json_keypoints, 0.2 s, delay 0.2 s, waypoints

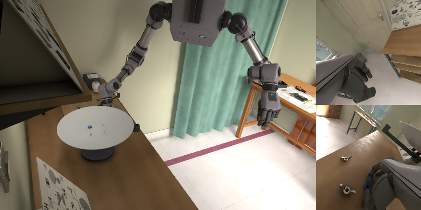R 380 -348 -3, 0 0 -100, 70 72 0, 7, tips 16 30 108, 22 59 109, 5 44 73, -11 40 66, -27 38 59. L 462 419 307, 0 0 -100, -98 -20 0, 23, tips 15 -28 124, 22 -66 125, 5 -66 125, -11 -40 66, -27 -38 60. Base. Camera 1452 218 857, -83 -23 -50, -32 94 9
{"right": {"points": [380.1, -348.5, 117.2, 370.9, -357.6, -2.8, 389.5, -338.4, -2.7], "thumb": [15.9, 29.7, 107.9], "index": [22.0, 59.2, 109.2], "middle": [5.0, 43.5, 73.5], "ring": [-11.3, 40.2, 65.6], "little": [-27.0, 37.6, 59.0]}, "left": {"points": [461.4, 419.1, 427.1, 440.5, 415.1, 307.1, 482.6, 423.5, 307.1], "thumb": [15.2, -27.9, 123.8], "index": [22.2, -66.2, 125.1], "middle": [5.0, -65.5, 125.2], "ring": [-11.3, -39.9, 65.9], "little": [-27.0, -37.6, 59.6]}, "base": [0.0, 0.0, 0.000]}

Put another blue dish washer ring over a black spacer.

{"right": {"points": [379.0, -348.1, 116.6, 371.2, -355.7, -3.4, 386.8, -339.7, -3.4], "thumb": [15.9, 32.8, 107.3], "index": [22.0, 56.1, 107.7], "middle": [5.0, 43.5, 71.0], "ring": [-11.3, 40.2, 63.1], "little": [-27.0, 37.6, 57.0]}, "left": {"points": [461.2, 419.6, 427.7, 440.3, 415.1, 307.7, 482.4, 423.9, 307.8], "thumb": [15.2, -28.0, 124.2], "index": [22.2, -66.0, 125.1], "middle": [5.0, -65.4, 125.2], "ring": [-11.5, -39.8, 65.7], "little": [-27.1, -37.8, 60.0]}, "base": [-0.2, -0.2, 0.000]}
